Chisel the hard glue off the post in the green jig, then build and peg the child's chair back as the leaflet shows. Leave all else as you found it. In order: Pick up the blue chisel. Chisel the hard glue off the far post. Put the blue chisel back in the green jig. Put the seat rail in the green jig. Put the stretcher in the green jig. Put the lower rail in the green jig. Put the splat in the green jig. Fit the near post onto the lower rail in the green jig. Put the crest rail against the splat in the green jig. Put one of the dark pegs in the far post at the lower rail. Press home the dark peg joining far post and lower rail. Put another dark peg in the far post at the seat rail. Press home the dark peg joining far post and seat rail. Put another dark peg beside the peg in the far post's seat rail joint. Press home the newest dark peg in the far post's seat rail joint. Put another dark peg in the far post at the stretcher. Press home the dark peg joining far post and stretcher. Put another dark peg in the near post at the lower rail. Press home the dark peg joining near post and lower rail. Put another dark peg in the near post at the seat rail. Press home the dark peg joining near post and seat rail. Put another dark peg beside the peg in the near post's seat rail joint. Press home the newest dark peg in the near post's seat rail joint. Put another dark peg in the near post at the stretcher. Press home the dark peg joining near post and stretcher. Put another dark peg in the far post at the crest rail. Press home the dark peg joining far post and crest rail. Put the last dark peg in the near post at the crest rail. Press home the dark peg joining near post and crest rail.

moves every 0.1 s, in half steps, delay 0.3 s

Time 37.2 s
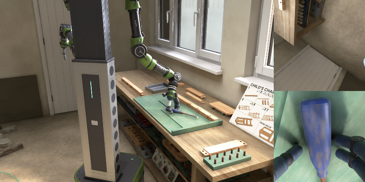C518 R561683687514598489563500578049t500466645i512533646m488531647e500573694 L354594812525581554427552456126t500575645i512426647m488426647e393572721

Ri500505501
Ri500503501
hold
Ri500502501
R500500500i500501502
R497486501500500500500i500500502
R496470502
R494450506i500497500
R493436507500496500500i500494499
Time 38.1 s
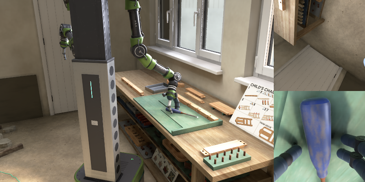C518 R561683687514598489563500578052t500466645i512538647m488533647e500573694 L354594812525581554427552456126t500575645i512426647m488426647e393572721

R496432509501490503500
R500436512502482504500
R507444514501476506500
R512450518503470507500
R516456520502468508500
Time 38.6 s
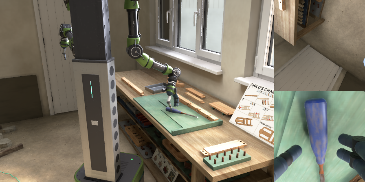C518 R560673689514598489561500579050t500466645i512535647m488533647e492573693 L354594812524581554427552456126t500575645i512426647m488426647e393572721

R516458520502468508500
R518458519502468508500
R517460518503468507500
R520460518503466507500
R520460518503466507500
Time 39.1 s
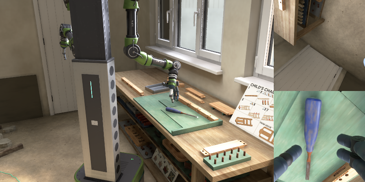C518 R562663693511599493543502590050t500466645i512533647m488533647e488573692 L354594812524581554427552456126t500575645i512426647m488426647e393572721

R520458518503468507500
R520456518503468507500
R520456518502468508500
R520458518502468508500
R520462518503468507500
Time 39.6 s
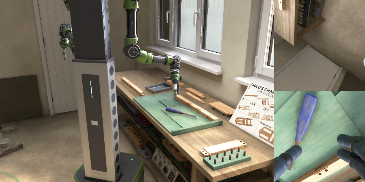C518 R566654697506600497521502598050t500466645i512533647m488533647e488572691 L354594812525581554427552456126t500575645i512426647m488426647e393572721

R517466514501472506500
R512474510502476504500
R509480508501482503500
R506488506501488503500
hold
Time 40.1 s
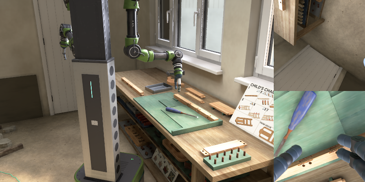C518 R570646701501600499497501600050t500466645i512533647m488533647e489573692 L354594812525581554427552456126t500575645i512426647m488426647e393572721

hold
hold
hold
B500500495
B499499486
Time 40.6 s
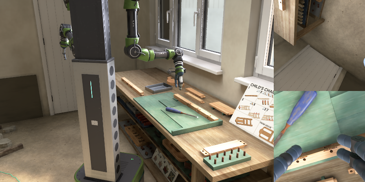C518 R572643702500600500489500599050t500466645i512533647m488533647e490573692 L354594812525581554427552456126t500575645i512426647m488426647e393572721

B499498476
B499497466
B499497456
B498496448
B498495441
B497495434
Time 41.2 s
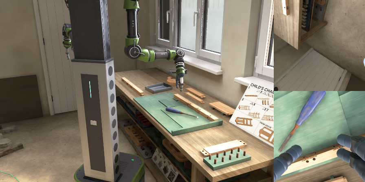C518 R572643693500600500495500600050t500466645i512533647m488533647e490573688 L362594817528581552424552461126t500575645i512426647m488426647e396572723

B497495428
B497494423
B497494420
B497494418
B497494418
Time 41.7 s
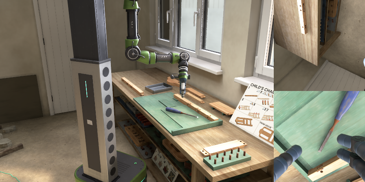C518 R571643660499600500518500598050t500466645i512533647m488533647e490573673 L395594828539581544417552479126t500575645i512426647m488426647e406572729

B497494418
B497494420
B497494424
B497495429
B497496435
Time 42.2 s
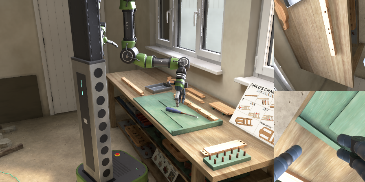C518 R558643618499600500547500588050t500466645i512533647m488533647e484573655 L440594831550581531414552504126t500575645i512426647m488426647e421572734

R497498501 B498496441
B498496449
B498497457
B499497467
B500498477
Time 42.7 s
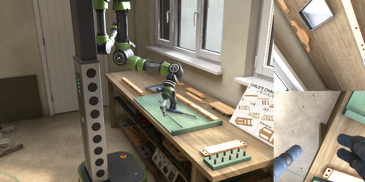C518 R537643587500600500568500574050t500466645i512533647m488533647e475573642 L477594823556581517418552526126t500575645i512426647m488426647e434572734

B500499487
hold
hold
hold
hold
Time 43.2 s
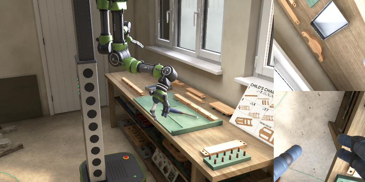C518 R526643576500600500575500566050t500466645i512533647m488533647e471573637 L493594817558581511422551535126t500575645i512426647m488426647e440572733

hold
hold
R510500499501504496500 L507500497500504500500t500492500i500508500m500508500
R523498501498508492500 L516504494501508503500t500488500i500512500m500512500
R539500499498514484500 L530508491502514504500t500489500i500511500m500511500
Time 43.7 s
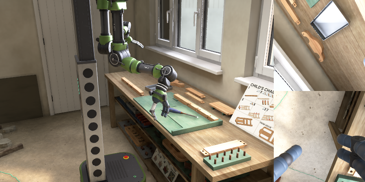C518 R526643576500600500575500566050t500466645i512533647m488533647e471573637 L492594817558581510422552535126t500575645i512426647m488426647e440572733

R549500498498520482500 L542510487502518504500t500489500i500511500m500511500
R560500496498524477500 L553510482504522505500t500489500i500511500m500511500
R567498496499528476500 L557512478503524507500t500489500i500511500m500511500
R572496497500528474500 L560512475503526507500t500489500i500511500m500511500
R573492498500530474500 L560510475503526507500t500489500i500511500m500511500
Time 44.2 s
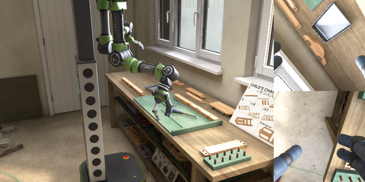C518 R532643576507600499580495560050t500466645i512533647m488533647e472573636 L497596816557582507423550540106t500562646i512439647m488439647e440573734

R570490498500530474500 L559508469504528505500t500489500i500511500m500511500
R568486499502532475500 L558506466504528505500t500489500i500511500m500511500
R564484497504532476500 L556508462506526506500t500489500i500511500m500511500
R564484497504532476500 L554508461506526506500t500491499i500507499m500507499
R562484497504532479500 L553508458506526506500t500498500i500502500m500502500
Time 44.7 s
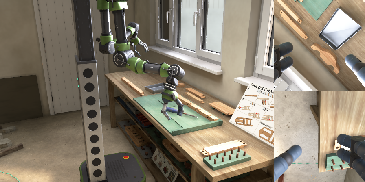C518 R547642575524597495588481543050t500466645i512533647m488533647e478573632 L510598810553585499430545555072t500545646i512456647m488456647e442573738

R563484498504532479500 L551506459504526505500t500492498i500506499m500506499
R562480500506534480500 L552508457504526505500t500499500i500501500m500501500
R561480502506534480500 L555508457504526505500
R560478503508534481500 L556510455504528505500
R558480502507534483500 L554508454506528506500t500502500
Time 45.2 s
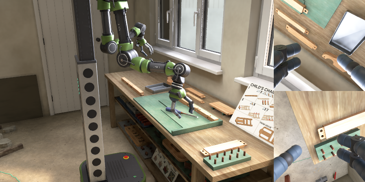C518 R560639574536593490591467523050t500466645i512533647m488533647e484572629 L520600803549587493439540568052t500535646i512466647m488466647e444573740

R557478504508534484500 L551508452507528504500
R554480505510534485500 L548506448507526504500t500501500
R553478506512536486500 L546506444505526503500
R549478508512536486500 L546508441505526503500
R548478510512536489500 L545508439505526503500
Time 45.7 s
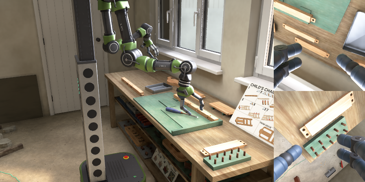C518 R575635575546587483588453496050t500466645i512533647m488533647e490571625 L533602792542590487453534582050t500534645i512467646m488467646e448573742

R544478512512534489500 L543508437507526504500
R543476514514534490500 L540506435507526504500
R542476516514536490500 L538504434507526504500
R541476517514536493500 L534504434505526503500
R540476519516536494500 L533504431505526503500
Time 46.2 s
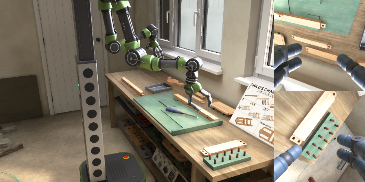C518 R585631576548585478580447472050t500466645i512533647m488533647e496570623 L542604781537591484467529590050t500534645i512467646m488467646e451572743

R539476521517534497500 L532502430505528503500
R538476522517534497500 L530502429508528503500
R537476524518534498500 L525502428508526503500
R536474526520534499500 L523504429508526503500
R533474526519534500500 L522504430506526502500
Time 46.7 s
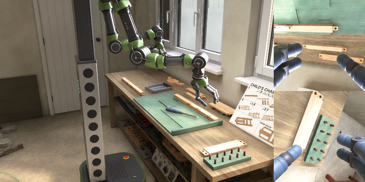C518 R595626580546585474565448445050t500466645i512533647m488533647e502568621 L551605765530594482486523596050t500534645i512467646m488467646e455572742

R531474530519534503500 L523504429506526502500
R529472533519534503500 L520502425506526502500
R527470535521532504500 L517502423506526502500
R524470537523532505500 L515500422506526502500
R523468539522532507500 L514500421506526502500
